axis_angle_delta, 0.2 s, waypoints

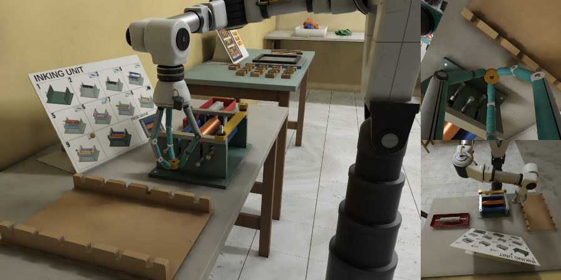R 472 91 85, 0 0 -100, 100 3 0, 23, tips 0 -16 198, 16 10 199, -16 10 199. Camera 179 836 457, 24 -90 -37, -97 -26 0

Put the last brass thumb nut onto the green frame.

position: -0.3 -0.2 3.6; rotation: 0.01 0.01 1.00 9.2; gripper: 0.8; thumb: 0.0 1.8 -0.6; index: -2.4 -1.5 -1.0; middle: 2.3 -1.3 -0.9
